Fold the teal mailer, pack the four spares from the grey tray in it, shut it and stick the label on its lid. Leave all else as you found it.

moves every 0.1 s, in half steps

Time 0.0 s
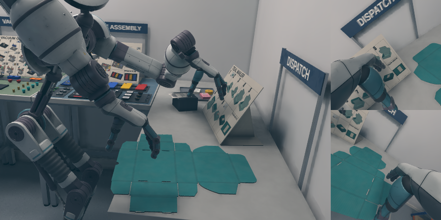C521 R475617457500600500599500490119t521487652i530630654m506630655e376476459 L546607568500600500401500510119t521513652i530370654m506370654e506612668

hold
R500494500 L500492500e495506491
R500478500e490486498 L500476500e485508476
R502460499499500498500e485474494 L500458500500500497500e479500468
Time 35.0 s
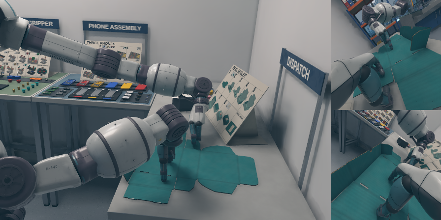C521 R504649482500600497514503599066t522503654i518625653m509555583e411614401 L534653542498599485510515598025t524473633i525410635m509446593e436580581

Rm500500502 L500510484t500501500e495506504
L499510483e494510505
Rt500501500i503486503 L499508483e494510508
Rt500504500i503484503m500500498 L501496489t500501501e494504512
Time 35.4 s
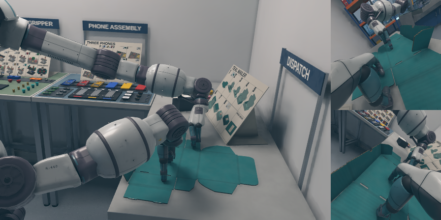C521 R504649482500600497514503599067t522503654i518625653m509555584e411614401 L534654540499599487509513599026t524474633i525410635m509446593e435581582

Rt500505500i503484503m500500496 L501486489e494500515
Rt500505500 L501478489t501499500e496498514
Rt500503500i503486503m500501497 L501478486e496496511
Rt499500500i503488503m500501499 L500478482t501498499
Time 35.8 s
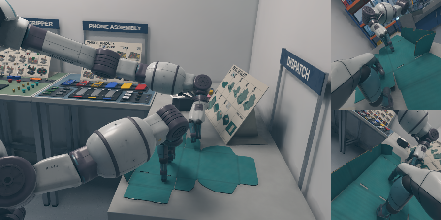C521 R504649482500600497513503599066t522504654i519625653m509555580e411614401 L533649538499599486510514599028t524476635i525410635m509446593e434580585

Rt500498500i503489503m500500502 L501480476
Ri503490502m500499504 L499482467t501497498
Rt500497500i503491502m500499505 L500484459t501496498
Rt500497500i503492502m500499505 L498490450
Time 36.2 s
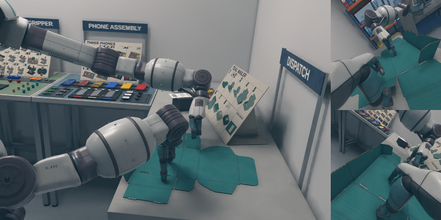C521 R504649482500600497514503599067t522502654i519624653m509555584e410614401 L533643535499599487509513599027t524475633i525410635m509446593e434579587

Rm500500504 L496498444
Rt500498500m500500503 L493510444t501497500
Rt500500499i503492502 L491524445t501498501
Rt500502500i503490503 L496514454t500499501
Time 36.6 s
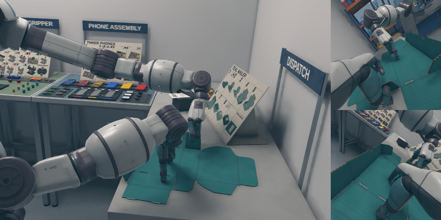C521 R504649481500600498514502599069t522500654i519625653m509554588e410614400 L531642523498599487510513599025t525473632i525410635m509446593e433581585

Rt499503500i502488503m500500498 L498506460
Rt499501500i502489502m500500497 L497514461
Rt499500500i502490502 L495520463e498508491
Ri503491502m499500500 L497526464e500508490
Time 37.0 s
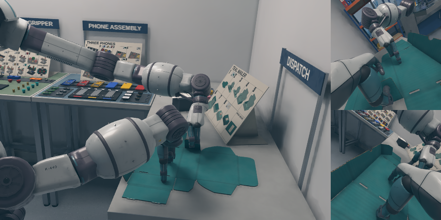C521 R504649481500600498513502599068t522501654i519624653m509554586e410614401 L529644515498599486510514599025t524473633i525410635m509446593e433583583

Rt500499500m500500502 L498528466t500501500e499510486
Ri502492502 L498530468
Ri502493502m500500502 L499528473
Rt500499500m500500502 L500520484
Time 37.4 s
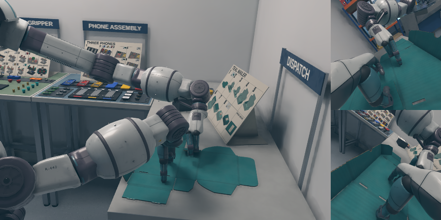C521 R504649481500600498513502599069t522500654i519624653m509554588e410614401 L528649508498599486510514599026t524474633i525410635m509446593e433585580

Rm500500502 L502500493
Rm500500502 L500458497
Rt500499500 L494424502500498500500
Rm500500501 L480418514504490499500e484476572
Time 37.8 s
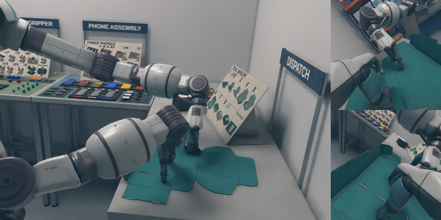C521 R504649481500600498513502599069t522500654i519625653m509554590e410614400 L527640507499599486509514599026t524474633i525410635m509446593e433584584

Rm500500501 L465438523508480501500
Ri502492502 L453468531510472502500
Rt500501500i502491502m500500499 L445494534511468504500
Rm500500498 L443506534511468504500
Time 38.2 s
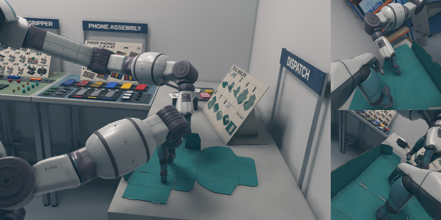C521 R504649481500600498513502599070t521499654i519625653m509554591e410614401 L518631513501600494493506600026t524474633i525410635m509446593e425581604

Rm500500498 L450506530510472502500
L471506518504484502500
Rt500501500i502492502 L492506506501494502500
hold
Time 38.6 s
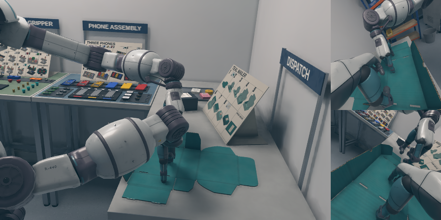C521 R504649481500600498513502599069t521499654i519624653m509554589e410614401 L509631518501600499477501597026t524474633i525410635m509446593e418581614

Rt500499500m500500501
Ri502493502
L506504501
Rm500500501
L507504499
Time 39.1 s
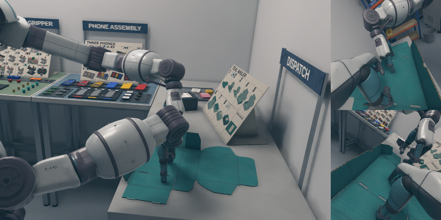C521 R504649481500600498513502599070t522499654i519625653m509554590e410614400 L509631518500600500476500597026t524474633i525410635m509446593e419581613

Rm500500501
hold
L504506502
hold
R500508497 Lt499504502i499496502
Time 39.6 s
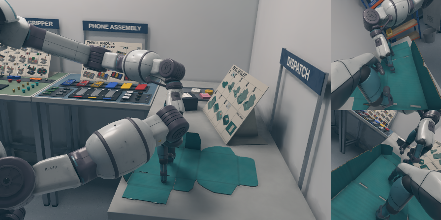C521 R504649481500600498513502599070t522499654i519625652m509554591e410614401 L509631518500600500477500597026t524474633i525410635m509446593e419581613

R502466499 L506504501t497507508i498493507
R499424498488502502500t500501500i503491502 Lt495509513i497491512
R490396498493506498500t500499500i501498501m500500502 Lt497506512i498496510
R472418494498516494500 L492522499i499498506
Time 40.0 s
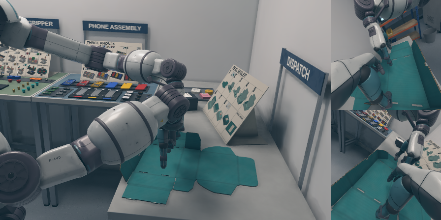C521 R503633481501600493517507598067t521498654i521618655m509554592e414609399 L510631518500600500477500597041t520484647i522400648m509446593e419581613

R457452494502526490500i500501500 L487554497500502500500t500502502i500499502e492516496
R448482496504530489500 L488576494e491526495
R448492496506532488500 L491578495500502500500t501500499e489530493
R446498497507532487500 L490572498t501500500
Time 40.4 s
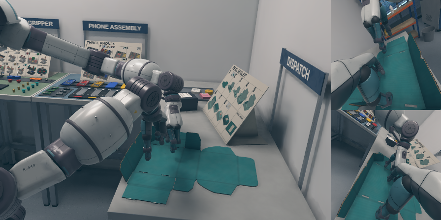C521 R493628480507600494537503593068t521498653i521618655m509554593e404614390 L508644517500600500478500597042t521485648i522399649m509446593e417586612

R445496496507532487500 L494548499500502500500
R447492495506532485500 L496532498
R445496496506532485500 L496532498
R448500496506532488500 L497532500
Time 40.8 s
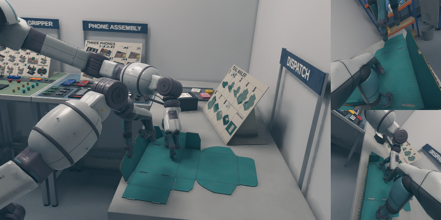C521 R481625479519598496560491579068t521498653i521618655m509554593e390621384 L507650517501600500478500598042t521485648i521399649m509446593e416588611

R451500496506534488500
R453502497506534488500 L498532501
R453506497504532486500 Lt501500501i500499501
R463526499503526487500
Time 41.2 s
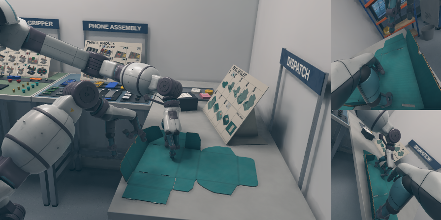C521 R470625478527596495576481562068t521498653i521618655m509554593e376629384 L507650517501600501478500598042t521485649i521399649m509446593e416588611

R479554499502520490500
R494556499501512494500 Lt500501500i500499501
R501530502
R506508501500502500500
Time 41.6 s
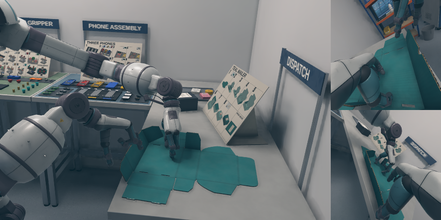C521 R468633478531595494580478556068t521498653i521618655m509554593e366634385 L507650517501600500478500598042t521485648i521400649m509446593e416588611

hold
Rt500499500 Lt501500500i500498501
R507516499t500503500i500496500
R512534498t500507500i500493500
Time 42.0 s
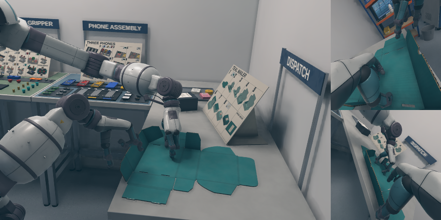C521 R468635478530595494580478555065t522499654i521615655m509554593e366635385 L507650517501600500478500598042t521485648i521400649m509446593e416589611

R513548497t500510500i500490500 Lt502500500
R513550497t500510500i500490500 Li500497501
R520542496t500509498i500495500 Lt502499500
R532526495t500505498i500495497
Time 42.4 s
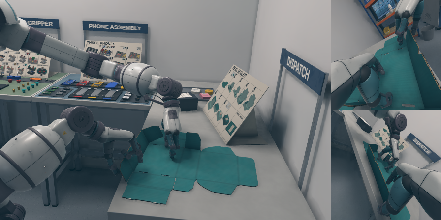C521 R471644477530595494580478555047t522512653i522605655m509554593e362636385 L507650517501600500479500598042t521485648i521399650m509446593e416589611

R539508494501494502500t500502499 Lt503498499
R533496493507486505500t500502499i500499500
R529490492509482505500t500504501i500497501m500500499
R528490490511482507500t500508500i501493500m500499496 Lt502498499
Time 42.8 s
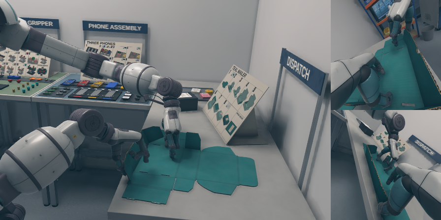C521 R477643476528596501575478562042t522515652i522601653m509554592e367632382 L507650517501600499479501598042t521484647i522399650m509446593e416589611

R527492496509482508500t500508500i501491499 Lt502497499
R528494500506482508500t500507500m500500496 L499532498
R525496503506480508500t499504500m500500496 Lt502497500
R525498503506480511500i500500501m500500496
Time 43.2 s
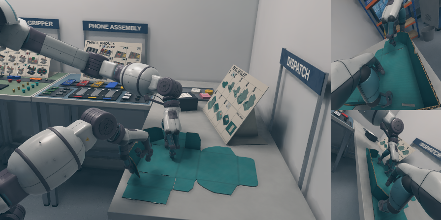C521 R481642477523597507568479570033t523520652i523593652m509554587e374626378 L507650517501600499479502598040t522483647i521399650m509446593e416589611

R525500505505482509500i500501500m500500496 Li500497501
R523500509502482509500t499501500m500500496 Lt502497499
R519500513502482509500t500502500i500499500m500500496 Lt501498499
R519500513502482509500
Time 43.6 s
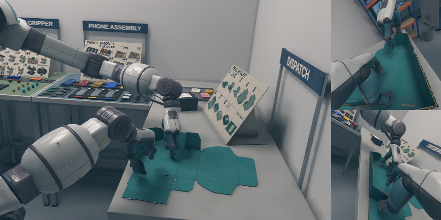C521 R485641479516598512560481578032t523521652i522594653m509554582e382622377 L507650517501600498479502598038t523481646i522400649m509446593e416589611

R521500519502476512500t500502499m500501498
R521498526503470510500m500502498 Lt499500500
R519496533504466507500
R516494539507464505500 Li501496501
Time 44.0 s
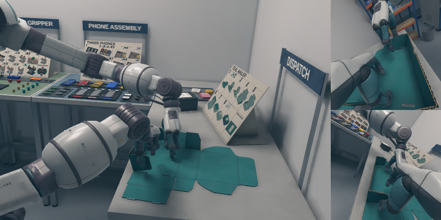C521 R488640484507599516543483589032t523521652i522593653m509555579e392618381 L507650517501600498478502598038t522481646i521400649m509446593e416589611

R508494542508464504500 Lt498499500
R501496543507466502500 Li500495501
R496498542506472501500 Li500495502
R494500541504482499500 Lt497499500
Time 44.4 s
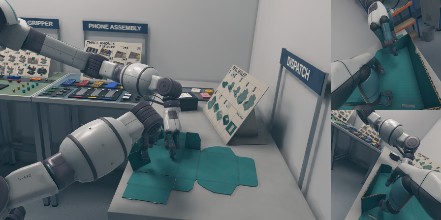C521 R487638495501598522519478596032t523521652i522593653m509556579e400617389 L507650517501600498478502598038t522481646i522400650m509446593e416589611

R489506537502492499500
R488510533499498498500 Lt497500500
R487512529497500497500t499500500i500501500 Li500494501
R489510522t499497501i499504500m500500501 Li500493501
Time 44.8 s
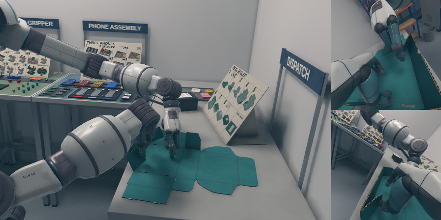C521 R484639501503598521516479596033t522521652i522593653m509556579e401618392 L507650517501600497478503598037t520480646i521400650m509446593e416589611

R493508513499500498500t500498501i500503500m500500502
Rt500501500i500501500
R507478496i500498500
R517434489t501503500i500497500m500500499 Li500492501
